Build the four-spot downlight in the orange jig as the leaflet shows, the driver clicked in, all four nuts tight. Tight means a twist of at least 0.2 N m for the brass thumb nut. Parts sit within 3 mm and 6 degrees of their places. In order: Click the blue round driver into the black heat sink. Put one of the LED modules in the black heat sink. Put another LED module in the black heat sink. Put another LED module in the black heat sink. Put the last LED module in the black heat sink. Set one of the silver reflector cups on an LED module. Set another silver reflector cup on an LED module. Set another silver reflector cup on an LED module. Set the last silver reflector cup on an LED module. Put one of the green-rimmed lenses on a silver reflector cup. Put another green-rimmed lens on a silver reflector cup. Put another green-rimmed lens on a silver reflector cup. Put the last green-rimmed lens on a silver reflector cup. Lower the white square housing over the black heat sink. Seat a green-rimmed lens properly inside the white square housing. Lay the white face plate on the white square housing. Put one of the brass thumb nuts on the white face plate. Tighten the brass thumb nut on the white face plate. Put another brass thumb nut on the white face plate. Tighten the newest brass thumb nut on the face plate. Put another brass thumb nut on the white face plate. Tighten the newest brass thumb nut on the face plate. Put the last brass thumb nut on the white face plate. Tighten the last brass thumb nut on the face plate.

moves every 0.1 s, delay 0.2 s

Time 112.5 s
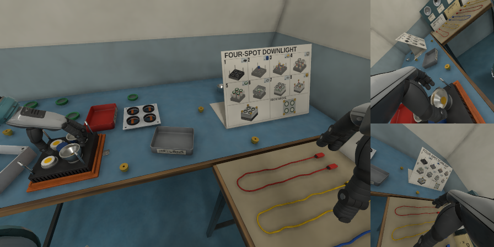C541 R553548279500600500546500589096t515488623i521606624m504606625e610522243 L415584322500600500411500455062t516492625i521414626m504415625e372529246

L500473501
L501487500499500500500
L500499500
hold
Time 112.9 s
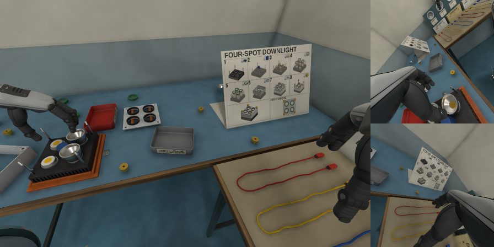C541 R553548279500600500546500589096t515488623i521606624m504606625e610522243 L415570322500600500411500455063t516492625i521414626m504415625e372527246

hold
hold
B501502497
B503506488
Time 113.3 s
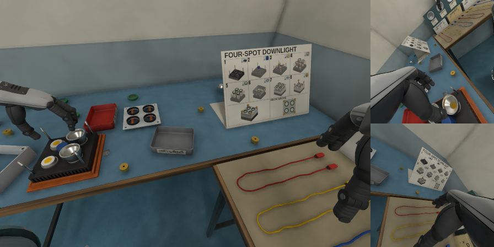C541 R553548279500600500546500589096t515488623i521606624m504606625e610522243 L415570322500600500411500455063t516492625i521414626m504415625e372527246

B506512475
B509518462
B513523451
B515527442
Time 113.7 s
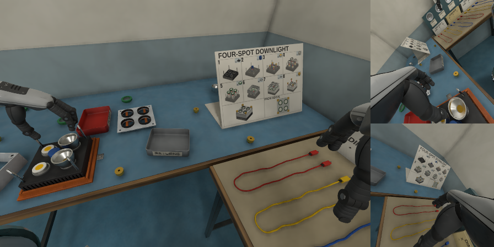C541 R553548279500600500546500589096t515488623i521606624m504606625e610522244 L415570322500600500411500455063t516492625i521414626m504415625e372527244

B517531435
B519533430
B520534427
B520534427
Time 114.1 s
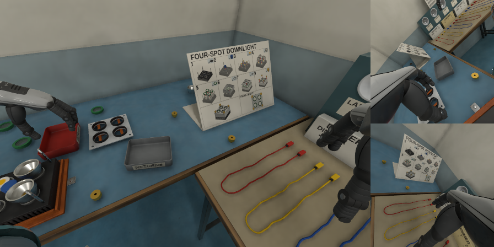C541 R553548279500600500546500589096t515488623i521606624m504606625e610522245 L415570322500600500411500455063t516492625i521414626m504415625e372527241

B519533429
B518531433
B516528439
B513524448
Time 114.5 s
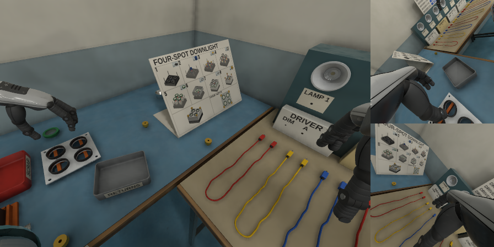C541 R553548279500600500546500589096t515488623i521606624m504606625e610522243 L415570322500600499411500455063t516492625i521414626m504415625e372527246

B510519459
B507514471
B504508483
hold
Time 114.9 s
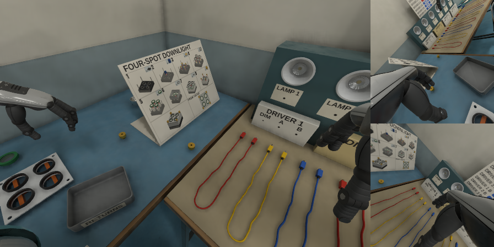C541 R553548279500600500546500589096t515488623i521606624m504606625e610522243 L415570322500600499411500455063t516492625i521414626m504415625e372527246

hold
hold
hold
hold
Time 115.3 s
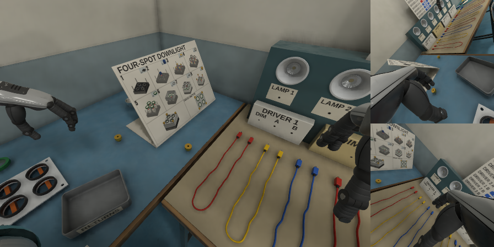C541 R553548279500600500546500589096t515488623i521606624m504606625e610522243 L415570322500600500411500455063t516492625i521414626m504415625e372527246

hold
L503497514500497500500t500502500i500498500m500498500
L507495530500494500500t500506500i500495500m500494500
L510499544500492500500
L511505551500490500500
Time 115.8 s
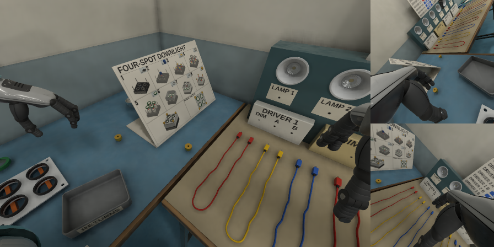C541 R553548279500600500546500589096t515488623i521606624m504606625e610522243 L416569328500600499413500451067t516494625i521412626m504412625e372526252

L512509553501489500500
L512512554501488500500
L512514554501488500500
L511516554501488500500
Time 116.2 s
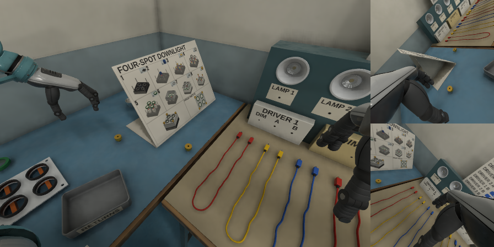C541 R553548279500600500546500589096t515488623i521606624m504606625e610521243 L421572347500600499420500440073t516498625i521409626m504409625e373527266

L511517554501488501500
L512518553501488501500
L512518552501488500500
L511518552502488500500
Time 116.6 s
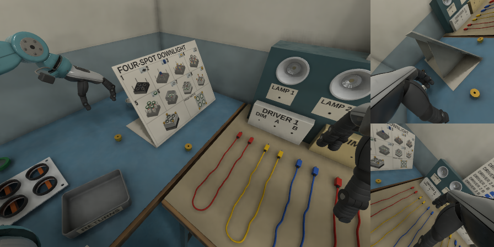C541 R553548279500600500546500589096t515488623i521606624m504606625e610521243 L426579372500600499433499426074t516498625i521409626m504409625e381539291

L510518552502489501500
L510518551501489501500
L509518549501489501500e539514534
L508518544501490501500
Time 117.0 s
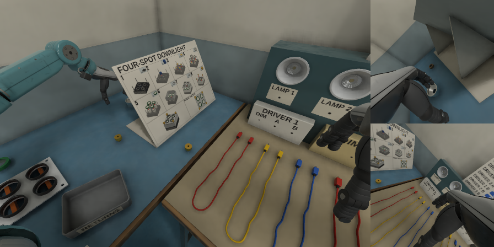C541 R553548279500600500546500589096t515488623i521606624m504606625e610521243 L430586391501600499444500417074t516498625i521409626m504409625e390549304

L506517532501492501500
L504516520501495501500
L501511510
L499506505
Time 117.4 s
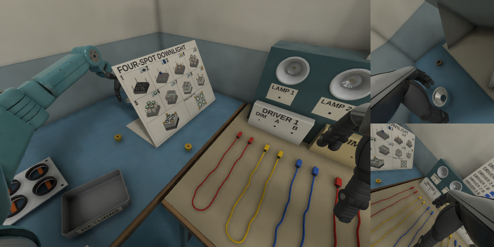C541 R553548279500600500546500589096t515488623i521606624m504606625e610521243 L433595407501600499456499410074t516498625i521409626m504409625e408554317

L499503501
hold
hold
hold
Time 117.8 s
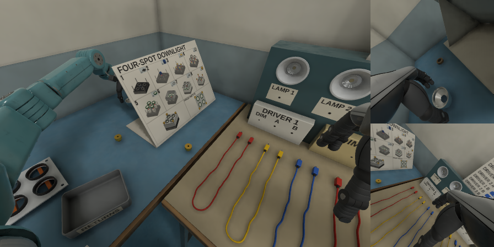C541 R553548279500600500546500589096t515488623i521606624m504606625e610521243 L433596408500600500456500410074t516498625i521409626m504409625e409554318

L502505501
L504511502
L504514502
L502512502t500498500i500501500m500503500
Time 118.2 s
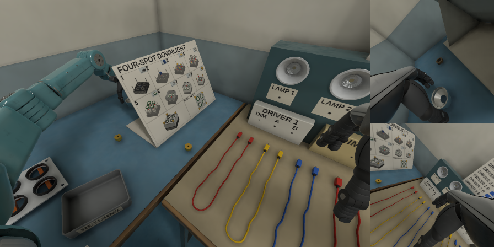C541 R553548279500600500546500589096t515488623i521606624m504606625e610521243 L434599409500600500456500410074t516498625i521409626m504409625e409555318

L501508501t500492500i500506500m500509500
L500505500t499488500i500510500m500512500
Lt499489500i500510500m500512500
L500501500t500491500i500509500m500505500
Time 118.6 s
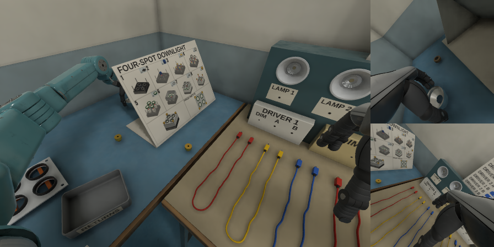C541 R553548279500600500546500589096t515488623i521606624m504606625e610521243 L434602409500600500456500410064t516493625i521413626m504415625e410557318

Lt500497500i500504500m500504500
Lt500501500m500501500
Lt500496499i500503499m500503499
Lt501491499i500506499m500504499
Lt501489499
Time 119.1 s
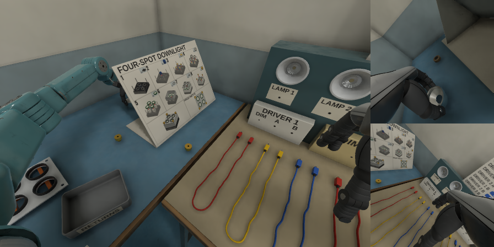C541 R553548279500600500546500589096t515488623i521606624m504606625e610521243 L434603409500600500456500410049t515486625i521422626m504422625e410557318

L499491500t500488498i500507499m500506499
L499474501i500508499
L498459499
L498450494500503500500t500488499m501507499
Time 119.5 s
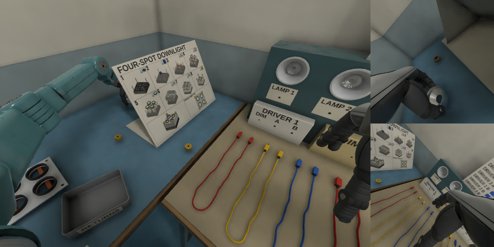C541 R553548279500600500546500589096t515488623i521606624m504606625e610521243 L434602409500600500456500410047t515485624i521423625m504423625e410557318

L497448487500505500500
L495449479500506499500
L493453471500506500500
L492457465500506500500
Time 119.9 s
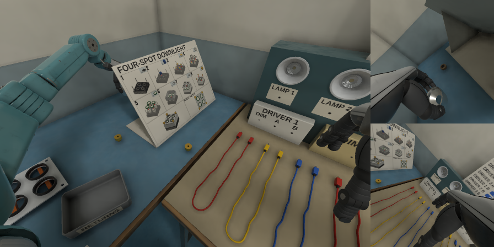C541 R553548279500600500546500589096t515488623i521606624m504606625e610521243 L433582407500600500453500412046t515485624i522425625m504423625e408550318

L492462461499507500500e472486478
L492465457499507499500e472486477
L493468454499507499500
L496470453499506500500
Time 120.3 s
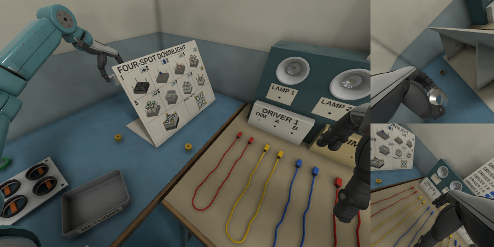C541 R553548279500600500546500589096t515488623i521606624m504606625e610522243 L430562391500600501444500417046t515485624i522425625m504424625e394543308

L500472453499506500500
L504473451499507499500
L511476451499507499500t501489499i499505500m500506499
L520479453499506500500
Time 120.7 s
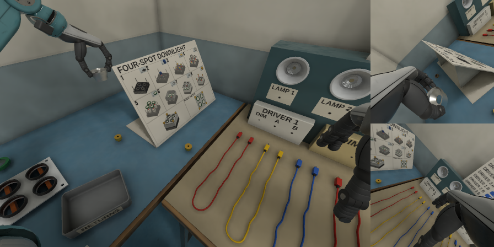C541 R553548279500600500546500589096t515488623i521606624m504606625e610522243 L428551374500600501438500422046t515485624i522425625m504424625e387540301

L531483459499506500500
L541487467499507499500t500490499
L549492476499507499500t500491499i500504499m501505499
L554497485499507500500t500493499i500503499m501504499
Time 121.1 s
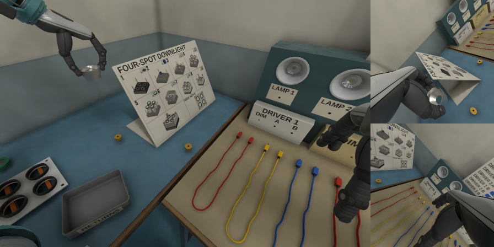C541 R553548279500600500546500589096t515488623i521606624m504606625e610522243 L436542354499600501431500428046t516485625i521425626m504424626e383538295

L556500493499507500500t499494499i500502499
L556502500500506499500t500492499i499503499e534501533
L555505505500506499500t500488499i499505500m500506499e534500529
L555509508500506499500t500487498i499506499
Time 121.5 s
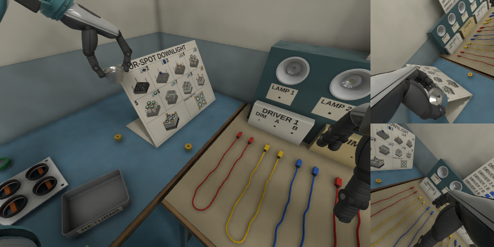C541 R553548279500600500546500589096t515488623i521606624m504606625e610521243 L458540347500600500424500435046t515486624i521425625m504424626e393539307

L552513509500506500500
L544515509500506500500
L531516508
L517517505501502499500
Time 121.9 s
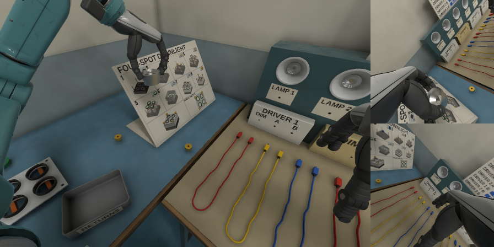C541 R553548279500600500546500589096t515488623i521606624m504606625e610521243 L481543350500600500419500442046t515485624i521425625m504423626e408540319

L507514502501502499500
hold
L500501500
hold
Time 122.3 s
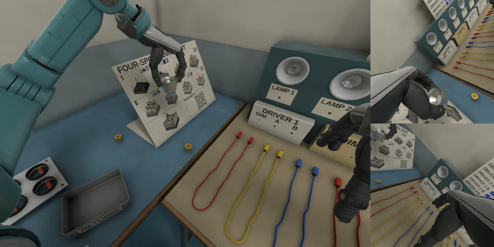C541 R553548279500600500546500589096t515488623i521606624m504606625e610521243 L490550352500600500416500446046t515485624i521425625m504423626e413543321

hold
L500500500 B499500501
B493500508
B481500521
B467500535
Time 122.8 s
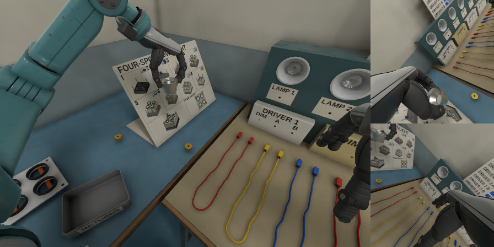C541 R553549279500600500546500589096t515488623i521606624m504606625e610521243 L490550352500600500416500446046t515485624i521425625m504423626e413543321

B455499547
B447499557
B442498563
B440498564
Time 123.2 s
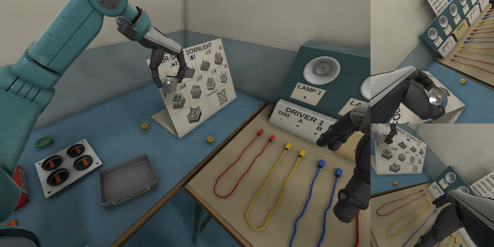C541 R553548279500600500546500589096t515488623i521606624m504606625e613521243 L490550352500600500416501446046t515485624i521425625m504423626e417543325

B442498562
Lt499488499m501507498 B448499556
B456499548
B467500536
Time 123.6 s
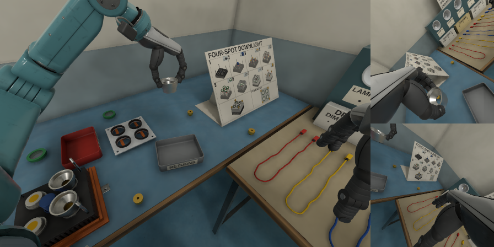C541 R553548280500600500546500589096t515488623i521606624m504606625e613522243 L490550352501600501416501446046t515485624i521425625m504423626e418543326

B480500522
L502501502499500501500 B492501509
L502501502 B496507507
B491517514
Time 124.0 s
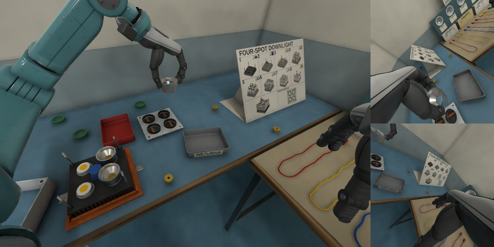C540 R553548280500600500546500589096t515488623i521606624m504606625e611522244 L490550352501600501416501446046t514485624i521425625m504424625e414544322

B482529524
B474539532
B469545538
B467548542
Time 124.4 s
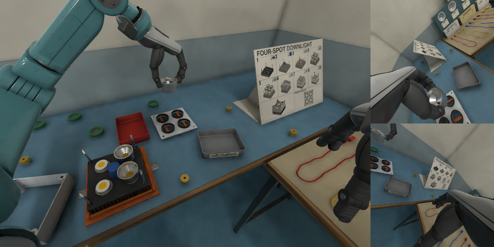C541 R553548279500600500546500589096t515488623i521606624m504606625e610522243 L490550352500600500416500446046t514485624i521425625m504424625e413543321

Lt501487498i500505500m500507498 B466550543
B467548541
B470543537
B475536532
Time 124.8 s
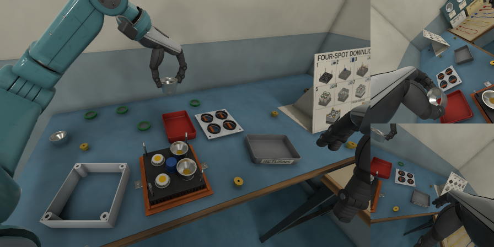C541 R553548279500600500546500589096t515488623i521606624m504606625e614522241 L490550352500600500416500446046t515485624i521425625m504424625e419543323

Lt501489499i500504499 B482528524
Lt501490499m500506498 B490517515
B496506506
Lt500489499
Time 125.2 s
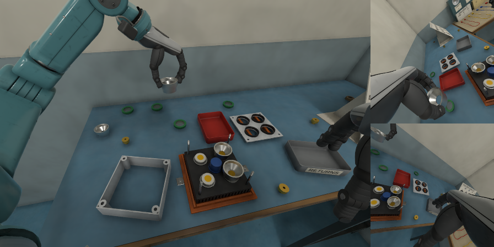C541 R553548279500600500546500589096t515488623i521606624m504606625e612522243 L490550352500600500416500446046t515485624i521425625m504424625e416543322

Lt500487499i500505500
Lm501507498
Lt500487498
Lt499488498
